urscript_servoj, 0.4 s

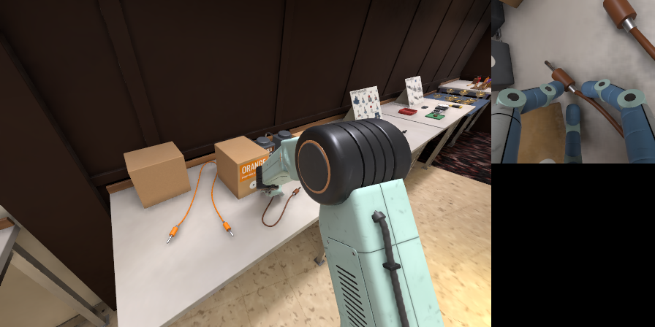R joints 9 21 105 102 -22 105, 575 -194 25, 50 -48 -72, -53 50 -69, 24, tips 0 -21 147, 17 10 146, -17 10 146. Torso joints 154. Base. Camera 63 174 564, 76 -34 -55, -41 -91 0
servoj([0.1601, 0.3666, 1.8385, 1.7807, -0.3860, 1.8260])
rq_move(211)
set_thumb([0.000, -0.021, 0.147])
set_index([0.017, 0.010, 0.146])
set_middle([-0.017, 0.010, 0.146])
set_torso([0.154])
set_base([0.000, 0.000, 0.0000])

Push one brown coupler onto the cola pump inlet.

servoj([0.1688, 0.4046, 1.8188, 1.7321, -0.3750, 1.8719])
rq_move(226)
set_thumb([0.000, -0.016, 0.147])
set_index([0.013, 0.008, 0.147])
set_middle([-0.013, 0.008, 0.147])
